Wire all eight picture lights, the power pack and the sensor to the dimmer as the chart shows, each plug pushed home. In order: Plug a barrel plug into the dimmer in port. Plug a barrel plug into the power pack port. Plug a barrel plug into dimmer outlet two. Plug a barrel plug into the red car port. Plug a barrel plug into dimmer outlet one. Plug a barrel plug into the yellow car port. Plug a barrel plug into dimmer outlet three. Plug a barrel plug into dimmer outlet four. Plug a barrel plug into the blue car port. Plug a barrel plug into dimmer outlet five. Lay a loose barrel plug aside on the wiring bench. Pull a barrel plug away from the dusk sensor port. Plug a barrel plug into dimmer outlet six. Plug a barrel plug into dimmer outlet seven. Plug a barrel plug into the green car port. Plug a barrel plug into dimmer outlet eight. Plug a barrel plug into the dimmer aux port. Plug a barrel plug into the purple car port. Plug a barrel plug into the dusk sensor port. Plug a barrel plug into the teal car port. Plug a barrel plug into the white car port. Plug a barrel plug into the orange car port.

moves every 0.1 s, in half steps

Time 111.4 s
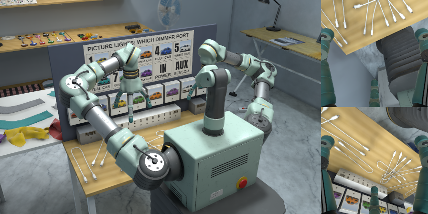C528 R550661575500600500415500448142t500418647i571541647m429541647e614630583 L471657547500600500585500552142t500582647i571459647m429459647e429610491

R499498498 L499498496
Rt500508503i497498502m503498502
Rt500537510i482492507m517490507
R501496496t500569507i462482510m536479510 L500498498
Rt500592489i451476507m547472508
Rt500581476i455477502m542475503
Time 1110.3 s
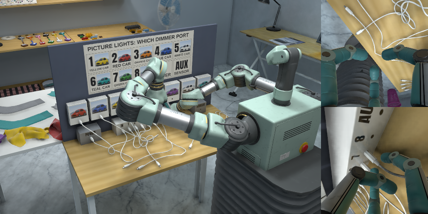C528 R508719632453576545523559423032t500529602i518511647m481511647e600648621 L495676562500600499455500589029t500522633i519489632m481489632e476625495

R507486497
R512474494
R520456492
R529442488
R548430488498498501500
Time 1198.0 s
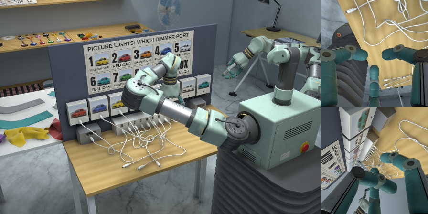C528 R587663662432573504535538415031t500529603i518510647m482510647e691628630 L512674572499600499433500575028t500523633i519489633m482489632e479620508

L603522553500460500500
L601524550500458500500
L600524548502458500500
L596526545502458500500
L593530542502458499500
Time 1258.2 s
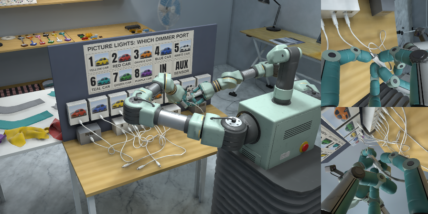C528 R532681619410541488531543415031t500528603i518510647m482510647e653644640 L529684619542571556543430557015t500516632i513493632m487493632e477643520

R503498497
Rm505498501
Ri495497500m505497500
R502498499i494497499m505497500
Ri494497499
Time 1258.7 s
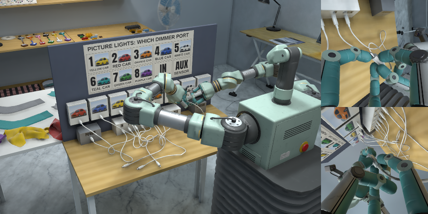C528 R532681619410541488531543415022t500528602i512507648m487507649e654644640 L529684619542571556543430556015t500516632i513493632m487493632e477644520

Ri493496498m505497500
Ri492496497m506497499
Ri491496496
Ri489496495 Li498503499m502502499
Ri488496494 Lt500497499i497503498m502502498
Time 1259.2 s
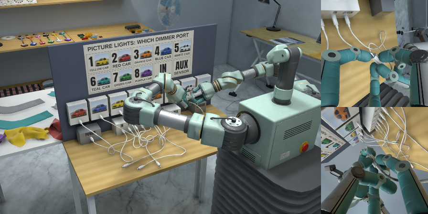C528 R532681619410541488531543415021t500528602i510505648m486506650e654644640 L528684619542571556543430556014t500516632i513493632m488494632e477644520

Ri488497494
hold
Lt500498499i498502498m501502499
Lt500499500i499501500m500501500
Lt500501500i501500500m499500500
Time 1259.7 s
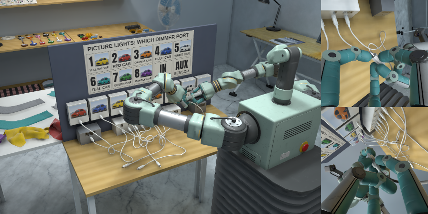C528 R532682619410541488531543415020t500528602i509505648m485506650e654644640 L528684619542571556543429556014t500516632i513493633m488494631e477644520

Lt500502500i502499500m498499500
Lt500504500i503498500m496498500
Lt500505500i504498500m495497500
Lt500505500i504497500m495497501
hold
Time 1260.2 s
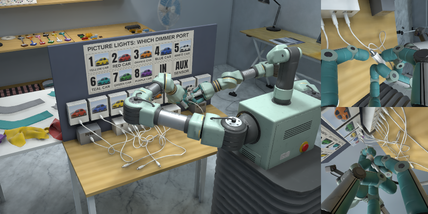C528 R532681619410541488531543415020t500528603i507503647m484506651e654644640 L529684619542571556543430557026t500523632i518490633m483491632e477644520

Lt500500501
Lm499499501
hold
Lm499499500
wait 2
L495498503
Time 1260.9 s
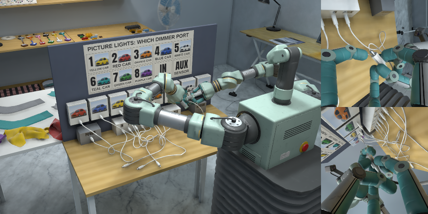C528 R532681619410541488531543415020t500528603i507503647m484506651e654644640 L529684619542571556543430556028t500522633i519489633m481489632e477643520

L490498510
L478496513
L473494512
L468488507
L469482501
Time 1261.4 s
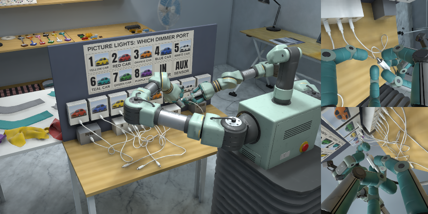C528 R532681619410541488531543415020t500528602i507503647m484506651e654644640 L524684622543571556543430557028t500522633i519489633m481489632e477644521

L473474494
L476470488
L481468483
L484468482
L488474481
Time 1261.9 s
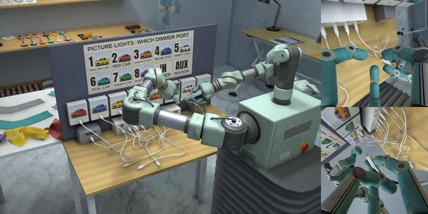C528 R532681619410541488531543415020t500528603i507503647m484506651e654644640 L518678619542571556543429556028t500522633i519489633m481489632e476642518

L491478484
L496486489
hold
hold
hold
L501496488495494503500
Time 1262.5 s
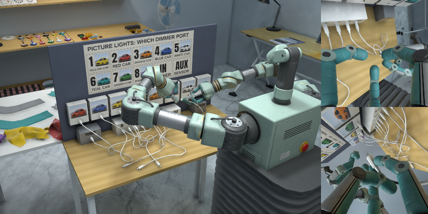C528 R532681619410541488531543415020t500528602i507503647m484506651e654644640 L516675617542571556543430556028t500522633i519489633m481489632e476641516

L499494477490484506500
L498490463486474509500
R503498497502500500500 L498488456483468510500
R502498500505504497500 L497488452481464510500
R501498506509508496500 L495488452481464510500
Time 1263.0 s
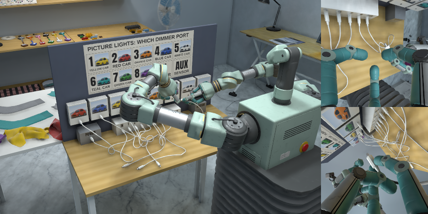C528 R532682619410541489531544415020t500528603i507503647m484506651e654644640 L515674610527579555535438571028t500522633i519489633m481489632e476634511

R499500512514512493500 L495490452479464510500
R498502516519514490500 L495490452479464510500
R496502518519516488500 L495490452478464507500
R495502519521518488500 L494490454478464505500
R495504521520518486500 L492490453477464503500e514460501
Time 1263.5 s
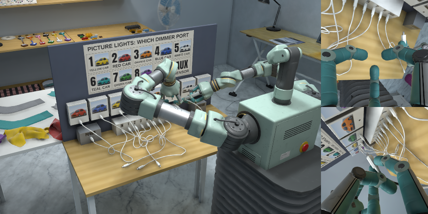C528 R531683623413548504525552419020t500528602i507503646m484506651e650644640 L513673599508588547515453587028t500522633i519489633m481489632e477625508

R493504521520518486500 L492490453477464503500
R493504523520518486500 L493490451477464501500
R493506521520518486500 L492490453477464501500
R493508523518518486500e455468490 L492492453478462499500
R493508521518518484500 L494492454476462498500
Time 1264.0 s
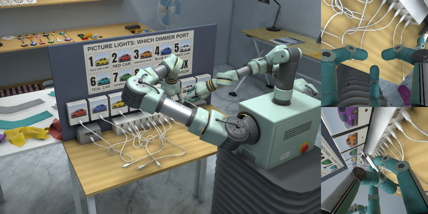C528 R530685629420556523521562424019t500528603i507503646m484506651e642638638 L510672588496595531489469594028t500522633i519489633m481489632e480618507

R493508521518518484500 L492490453476464497500
R494510519518518484500 L492490453479464495500
R494510519516518483500 L490488453479464493500
R493512521516518483500 L491490451479464493500
R490514524517518481500 L491490451479464491500
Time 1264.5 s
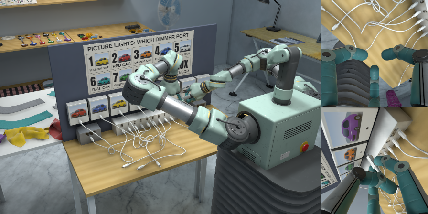C528 R528688635432561542519569430020t500528602i507503646m484506651e631631634 L508670577494599513461486591028t500522633i519489633m481489632e481614506

R487520528514516483500 L490490453479464491500
R482528533511512486500 L491492459481468492500
R481532539508508492500 L493494468485476492500
R484532535 L498496481493486496500
R487526528e484522498
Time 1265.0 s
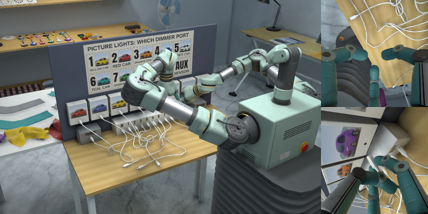C528 R524695643442563552520573434019t500528603i507503646m484506651e621633631 L505669568499600500441500581028t500522633i519489633m481489632e481613502

R494514515 L503496497500498500500
R499504506500500500500
hold
hold
hold
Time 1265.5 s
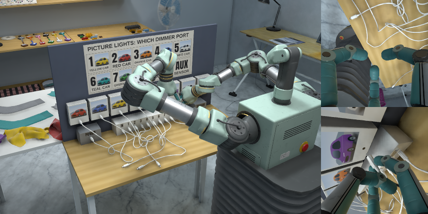C528 R522697645443563552520573434020t500528602i507503646m484506651e620634631 L505669568500600500440500580028t500522633i519489633m481489632e481613502

hold
hold
R504496499 L504498501
R506496501
L504496501
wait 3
R500498502500502500500
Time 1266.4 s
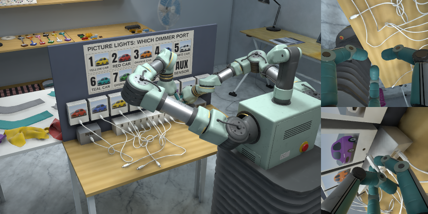C528 R523696645443563552520573434020t500528602i507503646m484506651e620633631 L506669568500600500440500580028t500522633i519489633m481489632e481613502

R499498506
R496498507500504500500
R496498509
hold
hold
